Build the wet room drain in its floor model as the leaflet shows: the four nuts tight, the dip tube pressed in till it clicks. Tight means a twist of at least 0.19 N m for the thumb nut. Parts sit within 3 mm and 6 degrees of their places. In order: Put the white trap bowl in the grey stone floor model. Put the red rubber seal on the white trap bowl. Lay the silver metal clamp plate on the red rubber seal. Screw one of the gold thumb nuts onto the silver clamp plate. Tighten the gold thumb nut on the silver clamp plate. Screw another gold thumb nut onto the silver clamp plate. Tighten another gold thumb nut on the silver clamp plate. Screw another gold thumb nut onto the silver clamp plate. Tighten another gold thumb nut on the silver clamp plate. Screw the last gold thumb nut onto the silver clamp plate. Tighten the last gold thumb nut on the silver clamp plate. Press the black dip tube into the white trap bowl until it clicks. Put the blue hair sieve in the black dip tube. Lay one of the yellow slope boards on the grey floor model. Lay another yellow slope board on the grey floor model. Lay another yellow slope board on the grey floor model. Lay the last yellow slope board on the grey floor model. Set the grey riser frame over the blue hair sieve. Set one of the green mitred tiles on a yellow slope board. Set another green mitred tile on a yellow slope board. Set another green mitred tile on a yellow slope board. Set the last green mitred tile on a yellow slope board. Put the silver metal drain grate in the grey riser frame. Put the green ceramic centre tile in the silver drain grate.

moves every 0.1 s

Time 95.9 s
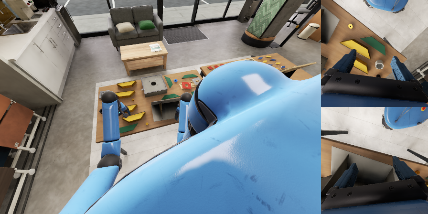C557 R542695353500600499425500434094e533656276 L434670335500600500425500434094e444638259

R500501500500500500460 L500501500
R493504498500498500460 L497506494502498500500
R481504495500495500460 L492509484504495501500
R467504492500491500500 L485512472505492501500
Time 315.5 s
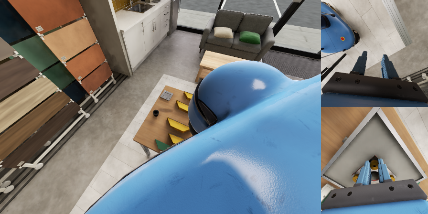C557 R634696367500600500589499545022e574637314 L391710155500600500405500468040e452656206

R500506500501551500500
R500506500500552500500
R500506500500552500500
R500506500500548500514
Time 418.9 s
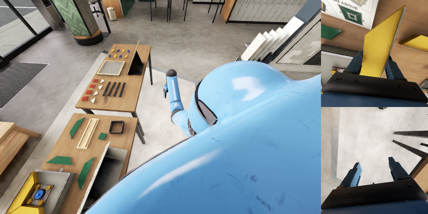C557 R520688400500600499409500457074e528643322 L352701195500600499504499400058e431653204

L474496529501466501500
L477499527500466501500
L480502526500465500500
L482505524501465500500
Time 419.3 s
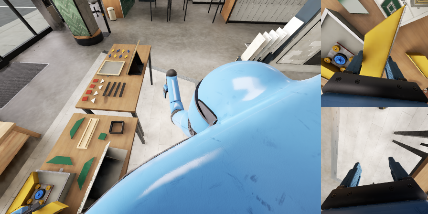C557 R520688400500600499409500457074e528643322 L342699208500600499554499416058e421651206

L484507522501466501500
L486509521500466501500
L487510521500466500500
L489510519501468500500
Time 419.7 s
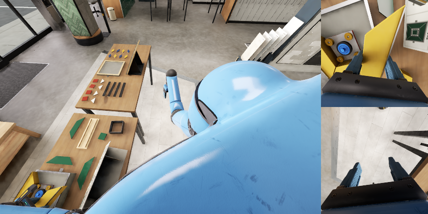C557 R520688400500600499409500457074e528643322 L335702218500600499589499455058e414648209

L490510516500472501500
L492509512500478501500
L495510509500484500500
L497516505500491500500
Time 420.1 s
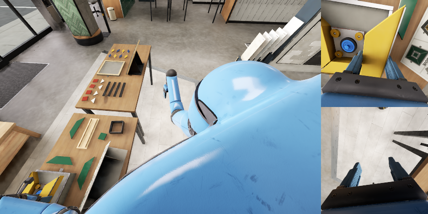C557 R520688400500600499409500457074e528643322 L332705223500600499599499488058e411646212

L499522501
L500523499
L500520499
L500512500
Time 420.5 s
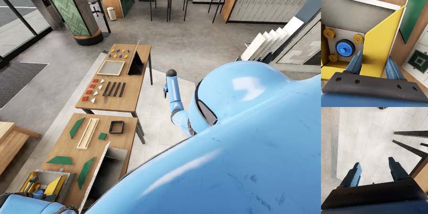C557 R520688400500600499409500457074e528643322 L331713224500600499600499491058e410645212

hold
L501503500
hold
hold
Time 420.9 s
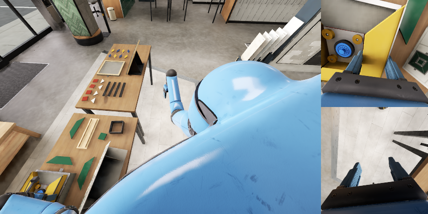C557 R520688400500600499409500457074e528643322 L331713224500600499600500491058e410645212

hold
L499506499501499500500
L498508499
L498509500
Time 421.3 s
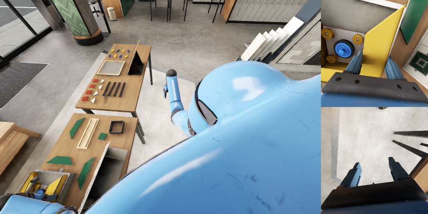C557 R520688400500600499409500457074e528643322 L331715224500600500600500491058e409645212

L500510500
L501508500
L502506500
L502505500
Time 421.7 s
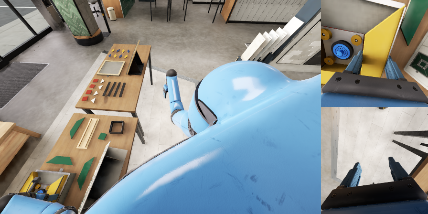C557 R520688400500600499409500457074e528643322 L331717224500600500600500492058e409645212

hold
hold
L501504500500500500516
hold
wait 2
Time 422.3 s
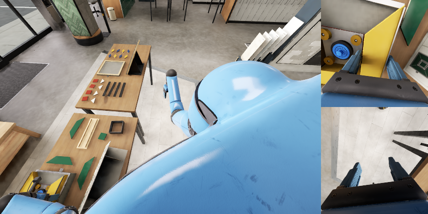C557 R520688400500600499409500457074e528643322 L331717224500600500600500492074e410645212

hold
hold
L500496500
L500483500
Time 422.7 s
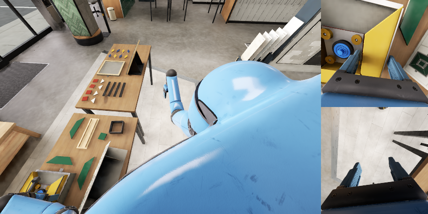C557 R520688400500600499409500457074e528643322 L332714224500600500600500492074e410645212

L501477498
L502480494
L505488485500500500504
L509497474
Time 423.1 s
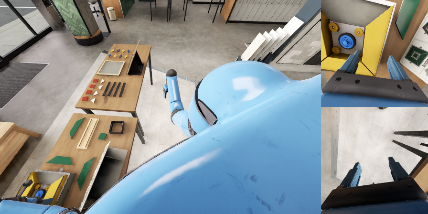C557 R520688400500600499409500457074e528643322 L333705219499600500600501491074e412647210

L513506463
L516511454
L518513450
L518513448500501500500
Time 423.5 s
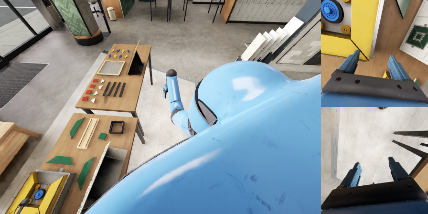C557 R520688400500600499409500457074e528643322 L340708199500600501600500491078e420650204

L518512448
L519513449
L519513449
L519513448499501500500
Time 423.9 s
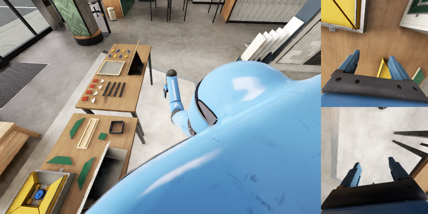C557 R520688400500600499409499457074e528643322 L349712176499600501600501490078e425652198

L518512448
L518512447
L518512448
L518512450
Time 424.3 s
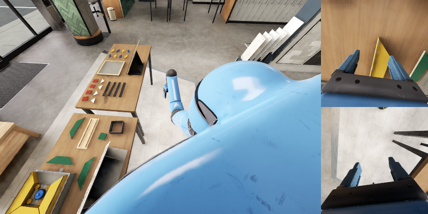C557 R520688400500600499409500457074e528643322 L357716152499600501599501490078e427651192

L516511455499501499500
L513510463
L508509473499500500500
L505510484
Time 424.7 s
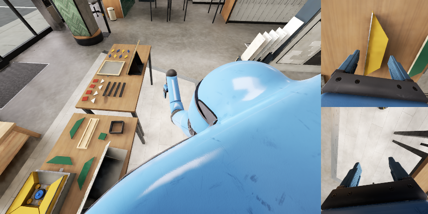C557 R520687400500600499409500457074e528643322 L362719138500600500599500489078e425650186

L502509493
hold
hold
hold
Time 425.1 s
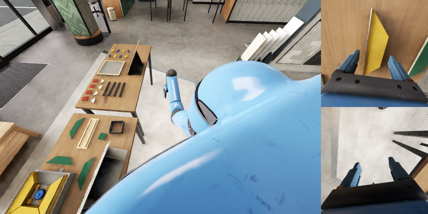C557 R520688400500600499409500457074e528643322 L362720137500600500599500489078e425649185

hold
L500513500
L500521499
L500524499
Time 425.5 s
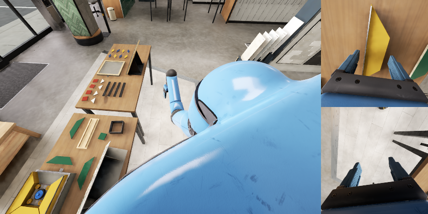C557 R519688400500600499409500457074e528643322 L362724137500600500599500489078e424649184

L501523499
L501520499
L500516500
L500511500
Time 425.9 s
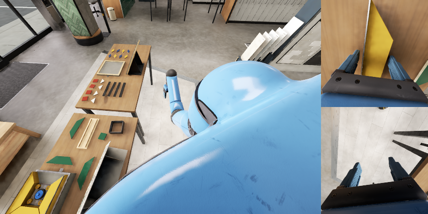C557 R520688400500600499409500457074e528643322 L362731136500600500599500489078e422648183

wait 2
L500503500500500500460
L500504500500500500460
L500504500500500500460
hold
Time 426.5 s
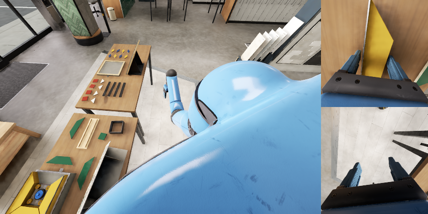C557 R520688400500600499409500457074e528643322 L362732136500600500599500489064e422648183

L500504500500500500460
L500504500500500500490
L500502500500500500490
L500493500500500500490
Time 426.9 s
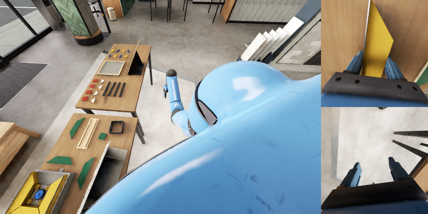C557 R520688400500600499409500457074e528643322 L362731136500600500599500489058e422648183

L500484500
L501479500
L501477500
L501483500
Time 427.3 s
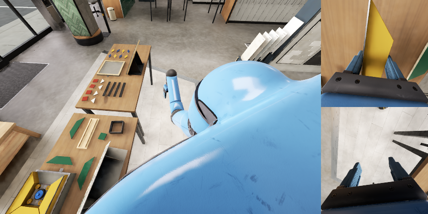C557 R520688400500600499409500457074e528643322 L362721136500600500599500489058e425649185

L500492500
L499498500
L499502499
hold
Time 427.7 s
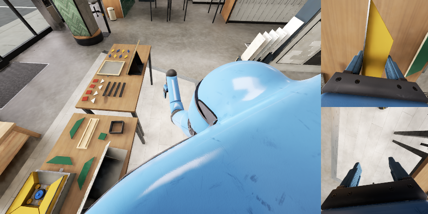C557 R520688400500600499409500457074e528643322 L362718136500600500599500489058e425649185

hold
hold
B504501500
B512503500
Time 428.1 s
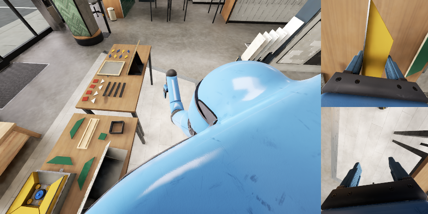C557 R519687400500600499409499457074e527644322 L362718137500600500599500489058e425649185

L499504501 B520504500
B527505500
B531507500
B532507499
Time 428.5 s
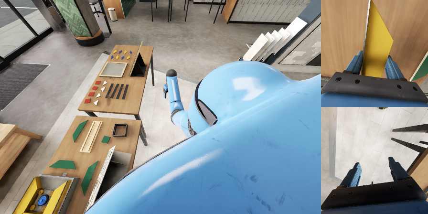C557 R519688400500600499409499457074e528644322 L362718136500600500599500489058e425649185

B531507499
B528506500
B522505500
B514503500
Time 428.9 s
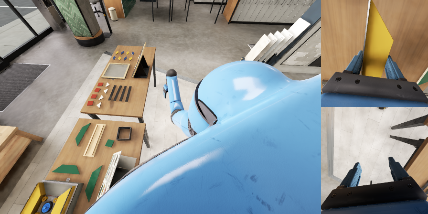C557 R520688400500600499409500457074e529643321 L363718136500600500599500489058e426649184

B507501500
hold
hold
hold
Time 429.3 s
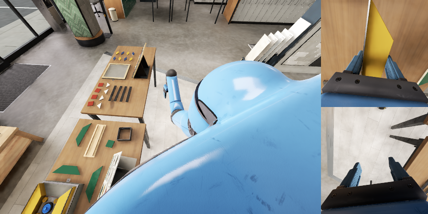C557 R519688400500600499409500457074e527643322 L362718136500600500599500489058e425649185

hold
hold
R499502501 L497496508500506500500
L494489516500513500500
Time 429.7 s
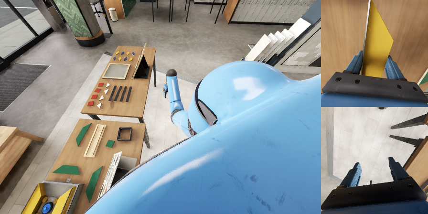C557 R520687400500600499409500457074e528643322 L362716139500600500598500482058e426650186

L492485525500520500500
L490483534500525500500
L487484543500528500500
L485486549501528500500
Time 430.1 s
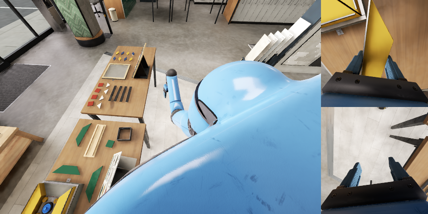C557 R519687400500600499409500457074e528643322 L356707155500600499584500446058e427651192

L483491552501527499500
L482496555500526499500
L482500557501525500500
L483502557501523500500
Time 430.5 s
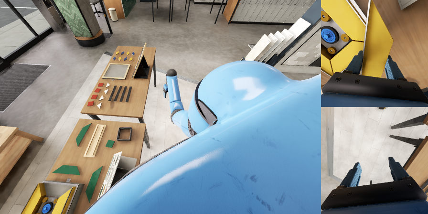C557 R520687400500600499409500457074e528643322 L349704180500600499557499418058e426652198

L483503557501522500500
L483503557501522500500
L482503558501522501500
L482503558501522501500
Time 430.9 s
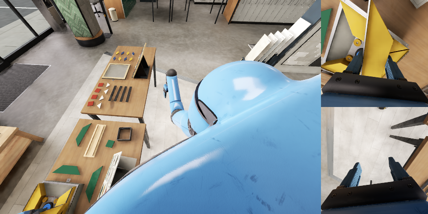C557 R520687400500600499409500457074e528643322 L341703206500600500526500403058e422651205

L483503555501521500500
L484503551500520500500
L486503543500516500500
L489504533501512500500
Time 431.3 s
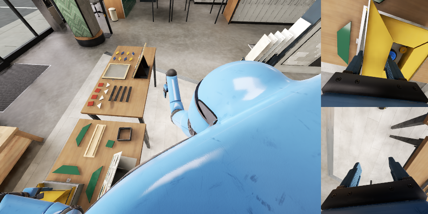C557 R520687400500600499409500457074e528643322 L335703225500600499500499400058e414647212

L493506521501509500500
R500503499 L496509512501505501500
L498517505501502501500
L500525501
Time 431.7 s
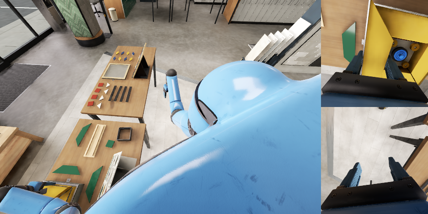C557 R519687400500600499409500457074e528643322 L333708232500600500491500400058e411646214

L500524500500500500500
L500520500
L500513500
hold
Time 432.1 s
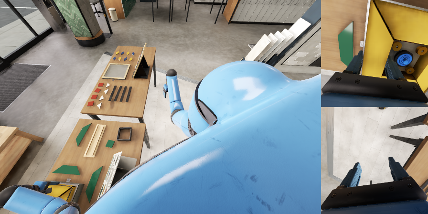C557 R520687400500600499409500457074e528643322 L333714232500600500491500400058e410645214

hold
hold
hold
L500504498
L500505496
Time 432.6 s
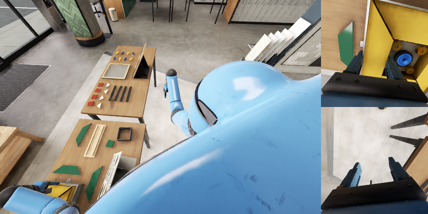C557 R519687400500600499409500457074e528643322 L333714231500600500491500400058e410645214

L500505497499499500500
hold
L500503500500500500500
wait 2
L500504499
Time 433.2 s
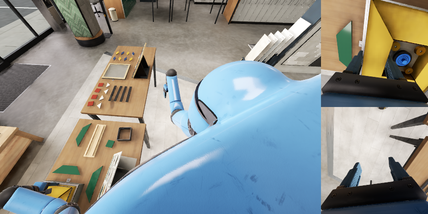C557 R519687400500600499409500457074e528643322 L333714231500600500492500400058e410645214

L500505499
L501508500
L501510501
L500509501
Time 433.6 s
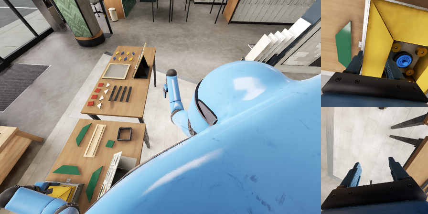C557 R519687400500600499409500457074e528643322 L333716231500600500492500400058e410645214

L500506502
hold
L501504501501501500500
hold
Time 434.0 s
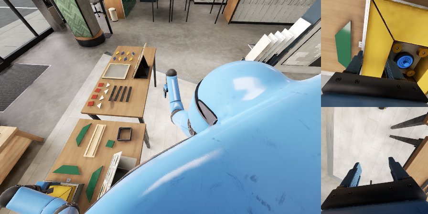C557 R519687400500600499409500457074e528643322 L333717231500600500492500400058e410645214

L501504500500501500500
hold
L500504501500501500516
hold
hold
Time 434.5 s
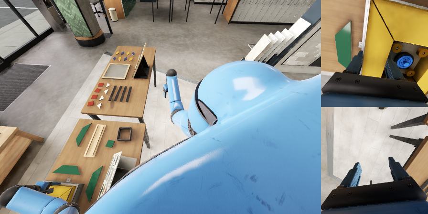C557 R519687400500600499409500457074e528643322 L333717231500600500492500400058e410645215

hold
hold
L500504500
L500502499
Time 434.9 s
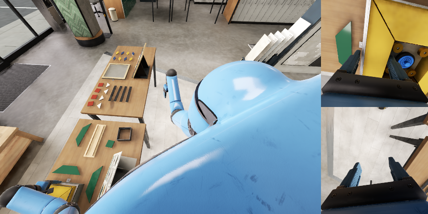C557 R520687400500600499409500457074e528643322 L333717231500600500491500400074e410645214

L500490499
L500479500
L502480501500501500500
L505488504500502500494
